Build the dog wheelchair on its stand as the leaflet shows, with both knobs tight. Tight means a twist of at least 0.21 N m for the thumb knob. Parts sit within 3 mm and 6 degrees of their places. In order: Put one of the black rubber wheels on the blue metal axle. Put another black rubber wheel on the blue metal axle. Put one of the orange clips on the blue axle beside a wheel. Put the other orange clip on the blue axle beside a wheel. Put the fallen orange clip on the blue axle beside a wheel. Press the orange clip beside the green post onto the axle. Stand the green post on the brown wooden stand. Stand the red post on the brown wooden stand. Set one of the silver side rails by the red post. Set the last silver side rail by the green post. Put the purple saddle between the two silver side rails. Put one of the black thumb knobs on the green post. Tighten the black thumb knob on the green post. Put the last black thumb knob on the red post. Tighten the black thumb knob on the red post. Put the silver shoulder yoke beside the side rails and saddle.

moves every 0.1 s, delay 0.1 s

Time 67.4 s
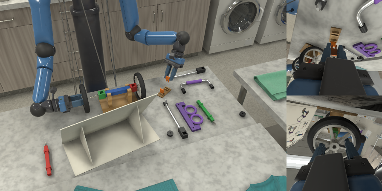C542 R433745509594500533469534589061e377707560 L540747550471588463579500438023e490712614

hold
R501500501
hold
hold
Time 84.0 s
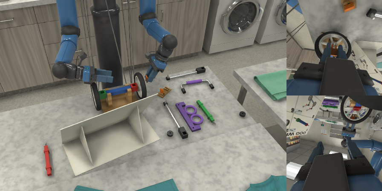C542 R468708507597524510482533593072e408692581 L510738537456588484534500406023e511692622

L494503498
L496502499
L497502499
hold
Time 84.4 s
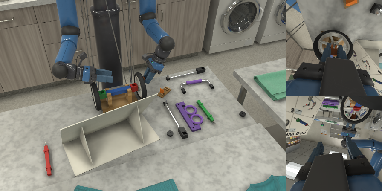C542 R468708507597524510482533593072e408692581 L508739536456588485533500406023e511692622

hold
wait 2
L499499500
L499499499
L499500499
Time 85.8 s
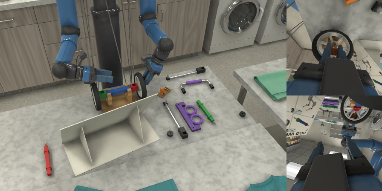C542 R468708507597524510482533593072e408692581 L506740535456588485533500406023e511692621

L500502500
L500502500
L500502500
L500502500
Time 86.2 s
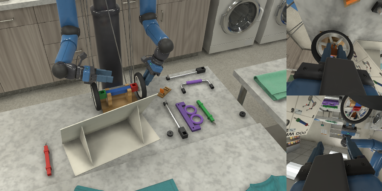C542 R468708507597524510482533593072e408692581 L506741535456588485533500406023e511692621

L500502501
L500502501
L500503500
L500503500
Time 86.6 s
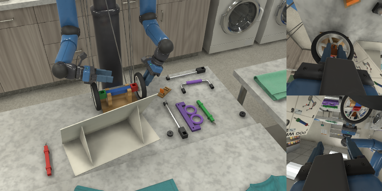C542 R468708507597524510482533593072e408692581 L506742535456588485533500406023e511692621

L500502500
L500502500
hold
L500501500
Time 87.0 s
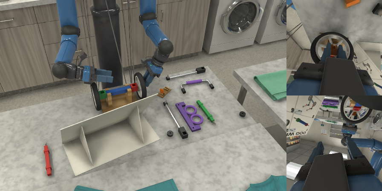C542 R468708507597524510482533593072e408692581 L506744535456588485533500406023e511692621

L500502500
L500502500
L500502500
L500502500
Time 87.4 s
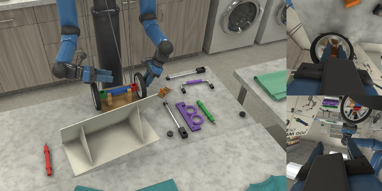C542 R468708507597524510482533593072e408692581 L506744535456588485533500406023e511692621

hold
L500500500
hold
hold
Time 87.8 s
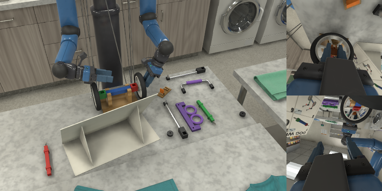C542 R468708507597524510482533593072e408692581 L506744535456588484533500406023e511692621

hold
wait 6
L500501501
hold
L500501500
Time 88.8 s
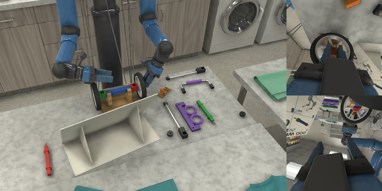C542 R468708507597524510482533593072e408692581 L506745535456588484533500406023e511692621

hold
L501502500
hold
hold
L500501500
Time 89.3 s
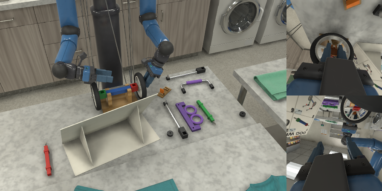C542 R468708507597524510482533593072e408692581 L507745535455588484533500406023e511692621

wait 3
L500501500
L500500500
L500499500
hold
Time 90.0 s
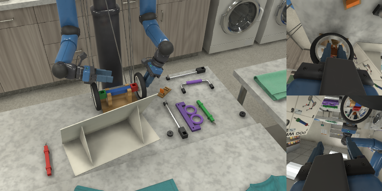C542 R468708507597524510482533593072e408692581 L507745535456588485533500406023e511692621

L500499500
L500498500
L500497500
hold
hold
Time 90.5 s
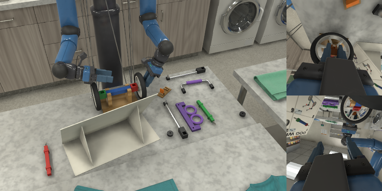C542 R468708507597524510482533593072e408692581 L507744535456588485533500406023e511692621

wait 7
L500501500
L500502500
L500502500
L500502500
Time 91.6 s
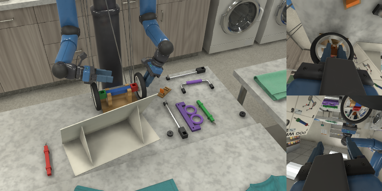C542 R468708507597524510482533593072e408692581 L507744535456588485533500406023e511692621

L500501500500500500514
L500501500500500500513
hold
hold
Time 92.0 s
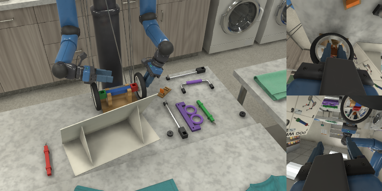C542 R468708507597524510482533593072e408692581 L507745535455588485533500406027e511692621

hold
hold
hold
hold
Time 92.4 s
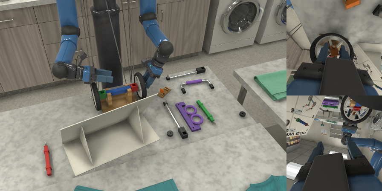C542 R468708507597524510482533593072e408692581 L507745535456588485533500406037e511692621

hold
hold
L500500500500500500474
hold
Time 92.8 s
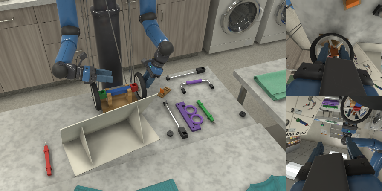C542 R468708507597524510482533593072e408692581 L507745535456588485533500406036e511692621

hold
hold
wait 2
R501500500499499501503
R502501501497498503495
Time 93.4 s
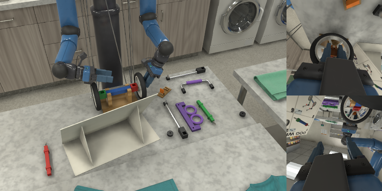C542 R468708507597524510482533593072e408692581 L507745535456588485533500406023e511692621

R505501502494497505500
R507501503492497507490
R507502503490496508500
R507503504489494509489
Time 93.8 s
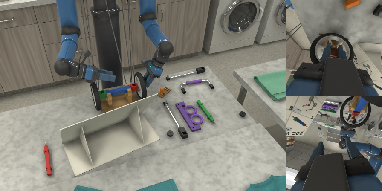C542 R471709508593534511475540588062e409692581 L506745535456588485533500406023e511692621

R507504504489493510500
R506504504488493510496
R505504504488493510500
R504505504489492510495
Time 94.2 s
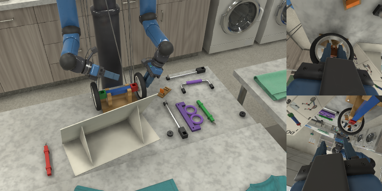C542 R473711510586550513459550576053e409692580 L506745535456588485533500406023e511692621

R504505504489492509500
R503504503489492509495
R502505503489491509500
R501505504489491509495
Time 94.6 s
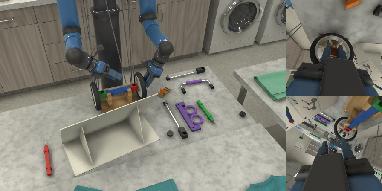C542 R475713511576564514443555561043e411692579 L507745535456588485533500406023e511692621

R500506504490491509500
R500506504490490510496
R499506504490489510500
R498507504491490509495
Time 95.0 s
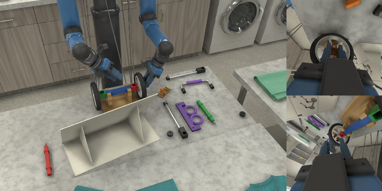C542 R475716513563576513427554542034e412691579 L506745535456588485533500406023e511692621

R497507505492490509500
R497507505492489510495
R496508504492489510500
R495508504492489510495
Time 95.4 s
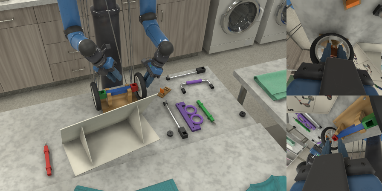C542 R474719515549586512414546522024e413691578 L506745535456588485533500406023e511692621

R494508504493488510500
R493509504493488510496
R493510504494489510500
R492510505494489510495
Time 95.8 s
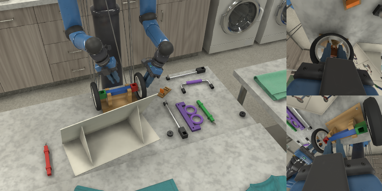C542 R471723517533594509406534501015e414691579 L507745535456588485533500406023e511692621

R491509504494488511500
R491509504495488511500
R492510504495489511500
R491511504495489511490
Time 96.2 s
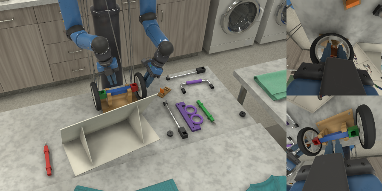C542 R467728519516599505403517482010e415691580 L507745535456588485533500406023e511692621

R492511504496491510500
R494513503497493508500
R496515502498495505500
R497516501499497503500
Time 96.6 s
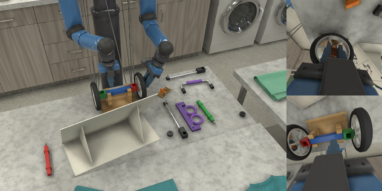C542 R464733520502600501405502468000e415692581 L507745535456588485533500406023e511692621

R498515501
R499512501
R500509500
R501505500
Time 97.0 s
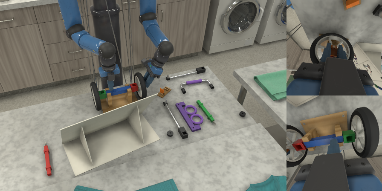C542 R463740521500600500406500467000e414692582 L507745535456588485533500406023e511692621

R501502500
hold
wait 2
R500501500
R500502500
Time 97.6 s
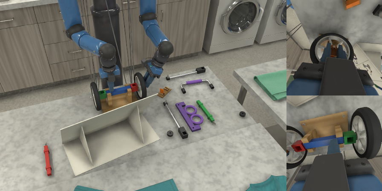C542 R464741520500600500406500467000e414692582 L507745535456588485533500406023e511692621

R500502500
R501502500
R501502500
R500502500
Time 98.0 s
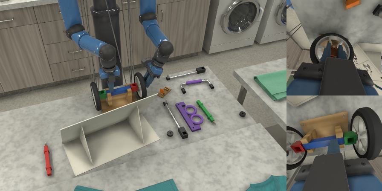C542 R464742520500600500406500467000e414692582 L507745535456588485533500406023e511692621

R500502500
R500502500
R500502500
R500503500
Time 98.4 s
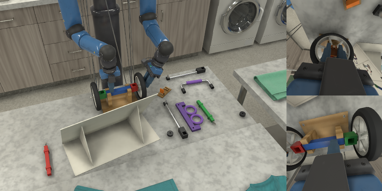C542 R464742520500600500406500467000e414692582 L506745535456588485533500406023e511692621

R500504500
R500506500 L500500500
R500507500
R500500500
hold
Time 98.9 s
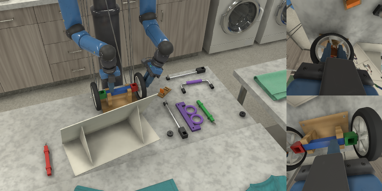C542 R464742520500600500406500467000e414692582 L506745535456588484533500406023e511692621

hold
hold
L500500500
hold
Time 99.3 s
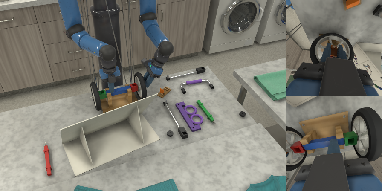C542 R464742520500600500406500467000e414692582 L507745535456588485533500406023e511692621

R500501500
R500503500
R500505500
R500506500
hold
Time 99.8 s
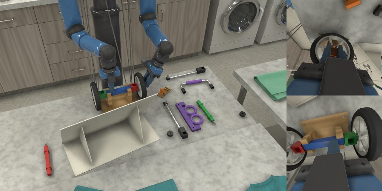C542 R464742520500600500406500467000e414692582 L506745535456588485533500406023e511692621

hold
hold
hold
hold
R500505500
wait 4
R500506500
L500501499
hold
L500502499
hold
L501503499
hold
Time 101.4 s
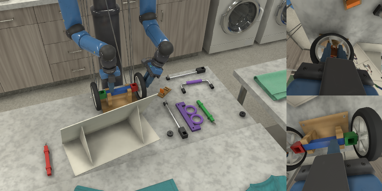C542 R464742520500600500406500467000e414692582 L506745535455588484533500406023e511692621

L501504499
hold
L500504500
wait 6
L500505500
hold
hold
L500506499
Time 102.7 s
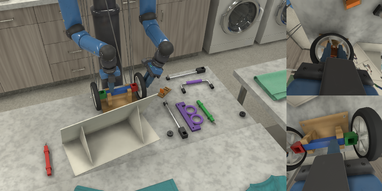C542 R464742520500600500406500467000e414692582 L506745535455588484533500406023e511692621

hold
L500507500
L500508500
hold
L500509500
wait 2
L500510500
hold
L501501498500500500500
hold
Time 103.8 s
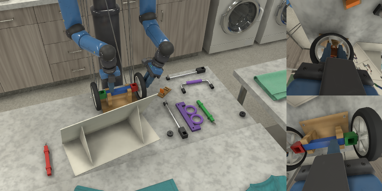C542 R464742520500600500406500467000e415692582 L506745535454587484533499406023e511692621

hold
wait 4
L500501499
L500500499
hold
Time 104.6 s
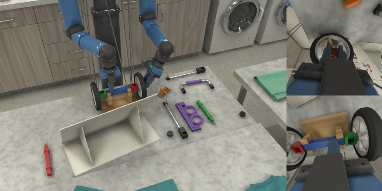C542 R464742520500600500406500467000e414692582 L507745535454587484533499405023e511692621

L500499499
hold
L501499499
hold
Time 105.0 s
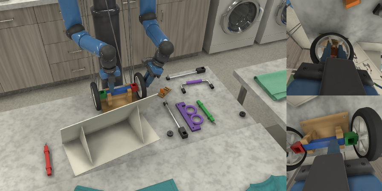C542 R464742520500600500406500467000e414692582 L507745535454587484533499405023e511692621

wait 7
L500500499
L500500499501500499500
hold
L500501498501500499500
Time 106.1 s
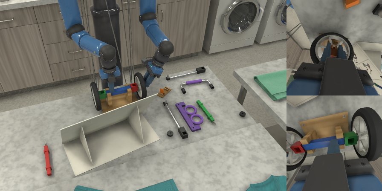C542 R464742520500600500406500467000e414692582 L507744535455588484533500406023e511692621

hold
L500502499
hold
L500502499
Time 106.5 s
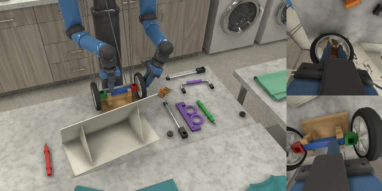C542 R464742520500600500406500467000e414692582 L506745535456588485533500405023e511692621

L500502499
L500502499
L500503499
L500504498
hold
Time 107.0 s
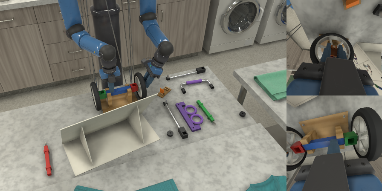C542 R464742520500600500406500467000e414692582 L506745535455588485533500405023e511692621

L500505499
hold
hold
L500506499
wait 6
L500505499
L500504499
L500503499
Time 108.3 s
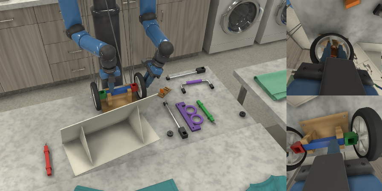C542 R464742520500600500406500467000e414692582 L506745535455588484533500405023e511692621

hold
L500502499
hold
L500501499
hold
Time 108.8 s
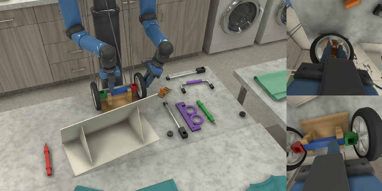C542 R464742520500600500406500467000e414692582 L506745535455588485533500405023e511692621

L500501500
hold
hold
hold
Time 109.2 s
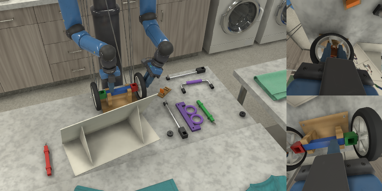C542 R464742520500600500406500467000e414692582 L506745535456588485533500406023e511692621

hold
hold
hold
hold
hold
hold
hold
hold
hold
hold
hold
L500500499
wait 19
L501501498
hold
hold
L500500499
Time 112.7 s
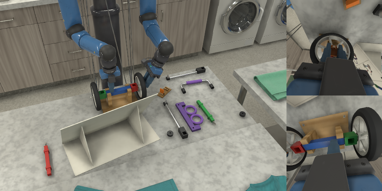C542 R464742520500600500406500467000e414692582 L506745535456588485533500406023e511692621

hold
L500499499
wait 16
L500501499
hold
L500502499
hold
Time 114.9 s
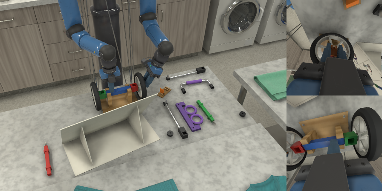C542 R464742520500600500406500467000e414692582 L506745535456588485533500406023e511692621

L500502499
hold
L500502499
L500503499
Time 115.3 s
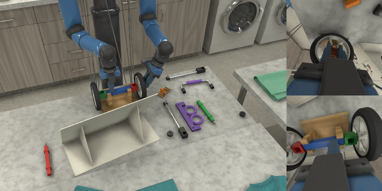C542 R464742520500600500406500467000e414692582 L506745535456588485533500405023e511692621

hold
L500504499
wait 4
L500503499
hold
L500502499
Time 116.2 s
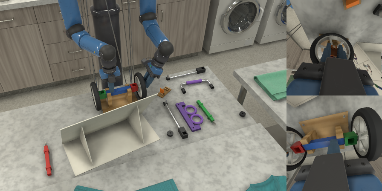C542 R464742520500600500406500467000e414692582 L506745535455588484533500405023e511692621

hold
hold
L500501498
hold
